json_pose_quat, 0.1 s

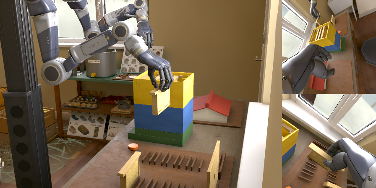R 517 -245 295, 8 5 -100, 96 -26 6, 15, tips 16 32 124, 21 63 125, 4 61 125, -12 60 122, -28 59 109. L 401 314 349, 0 -1 -100, -23 97 -1, 33, tips 15 -23 125, 21 -71 125, 4 -71 125, -12 -71 121, -27 -73 109. Base. Camera 557 -1384 605, -9 95 -28, 100 9 -2
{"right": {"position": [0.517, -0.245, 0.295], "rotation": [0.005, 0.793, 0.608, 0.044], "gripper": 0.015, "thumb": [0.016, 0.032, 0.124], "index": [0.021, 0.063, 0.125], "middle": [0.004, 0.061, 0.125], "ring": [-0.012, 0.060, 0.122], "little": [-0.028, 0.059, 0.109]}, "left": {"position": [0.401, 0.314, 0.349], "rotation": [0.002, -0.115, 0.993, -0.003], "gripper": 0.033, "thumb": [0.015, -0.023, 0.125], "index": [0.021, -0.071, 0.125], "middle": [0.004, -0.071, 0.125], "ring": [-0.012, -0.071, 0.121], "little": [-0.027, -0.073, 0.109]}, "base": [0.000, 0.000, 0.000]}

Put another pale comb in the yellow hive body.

{"right": {"position": [0.520, -0.239, 0.331], "rotation": [0.005, 0.795, 0.605, 0.043], "gripper": 0.000, "thumb": [0.015, 0.046, 0.119], "index": [0.020, 0.055, 0.123], "middle": [0.004, 0.057, 0.124], "ring": [-0.013, 0.058, 0.121]}}
